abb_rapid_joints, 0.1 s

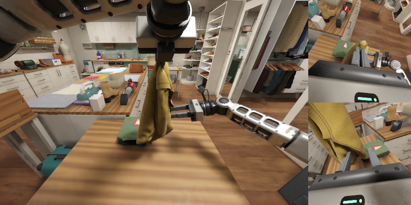R joints 68 42 -67 79 141 -53 -74, 541 -63 1037, 10 96 -24, 99 -11 0, 47. L joints 126 13 -81 100 72 -101 87, 459 3 1270, 82 7 -57, 9 -100 0, 4. Torso joints 403. Base. Head 3 28. Camera 131 5 1304, 88 5 -47, 5 -100 0
T_ROB_R: MoveAbsJ [67.7,41.7,-67.3,79.2,141.4,-53.2,-73.6], vmax, fine, tool0;
T_ROB_R: g_MoveTo 47.0;
T_ROB_L: MoveAbsJ [125.9,13.2,-81.0,99.9,72.1,-101.3,86.8], vmax, fine, tool0;
T_ROB_L: g_MoveTo 3.8;
Set_torso [403.1];
Set_base [0.0,0.0,0.0];
Set_head [3.0,28.0];

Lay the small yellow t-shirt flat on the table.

T_ROB_R: MoveAbsJ [68.2,39.0,-68.7,78.7,140.6,-50.7,-73.0], vmax, fine, tool0;
T_ROB_R: g_MoveTo 42.6;
T_ROB_L: MoveAbsJ [125.9,13.2,-81.0,99.9,72.0,-101.4,86.9], vmax, fine, tool0;
T_ROB_L: g_MoveTo 4.2;
